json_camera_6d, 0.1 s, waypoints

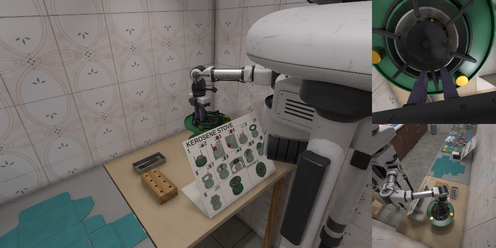R 69 -33 1064, 5 89 46, 60 34 -73, 24. Base. Camera 671, -5 -89 -45
{"arm": {"position": [0.069, -0.033, 1.064], "rotation": [0.800, -0.310, 0.515, 0.599, 0.340, -0.725], "gripper": 0.024}, "base": [0.000, 0.000, 0.000]}

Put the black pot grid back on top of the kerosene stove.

{"arm": {"position": [0.068, -0.059, 1.051], "rotation": [0.803, -0.308, 0.510, 0.594, 0.345, -0.727], "gripper": 0.024}, "base": [0.000, 0.000, 0.000]}
